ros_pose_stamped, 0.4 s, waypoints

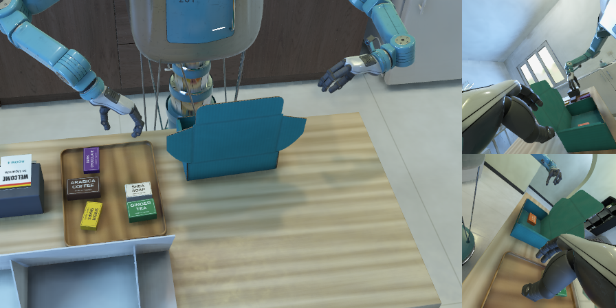R 424 -271 924, 0 0 -100, 39 92 0, 60, tips 15 9 124, 21 84 125, 4 84 125. L 456 275 1008, 4 -71 -71, -38 64 -67, 47, tips 15 -15 125, 21 -78 126, 4 -78 125. Base. Camera 1735 -355 2222, -66 19 -73, 23 97 5
right_pose: {position: {x: 0.4244, y: -0.2707, z: 0.9239}, orientation: {x: 0.200, y: 0.980, z: 0.000, w: 0.002}}
right_gripper: {position: 0.0596}
right_thumb: {thumb_x: 0.0149, thumb_y: 0.0094, thumb_z: 0.1243}
right_index: {index_x: 0.0212, index_y: 0.0840, index_z: 0.1252}
right_middle: {middle_x: 0.0037, middle_y: 0.0840, middle_z: 0.1251}
left_pose: {position: {x: 0.4555, y: 0.2750, z: 1.0083}, orientation: {x: 0.187, y: -0.904, z: 0.380, w: 0.056}}
left_gripper: {position: 0.0474}
left_thumb: {thumb_x: 0.0152, thumb_y: -0.0155, thumb_z: 0.1246}
left_index: {index_x: 0.0207, index_y: -0.0777, index_z: 0.1258}
left_middle: {middle_x: 0.0036, middle_y: -0.0780, middle_z: 0.1250}
base: {forward: 0.0000, left: 0.0000, turn_left: 0.000}

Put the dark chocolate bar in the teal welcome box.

right_pose: {position: {x: 0.4167, y: -0.3476, z: 0.8897}, orientation: {x: 0.061, y: 0.998, z: -0.001, w: -0.002}}
right_index: {index_x: 0.0212, index_y: 0.0838, index_z: 0.1252}
right_middle: {middle_x: 0.0037, middle_y: 0.0842, middle_z: 0.1251}
left_pose: {position: {x: 0.4556, y: 0.2751, z: 1.0084}, orientation: {x: 0.187, y: -0.904, z: 0.379, w: 0.056}}
left_gripper: {position: 0.0468}
left_thumb: {thumb_x: 0.0152, thumb_y: -0.0154, thumb_z: 0.1241}
left_index: {index_x: 0.0206, index_y: -0.0781, index_z: 0.1253}
base: {forward: 0.0000, left: 0.0001, turn_left: 0.000}
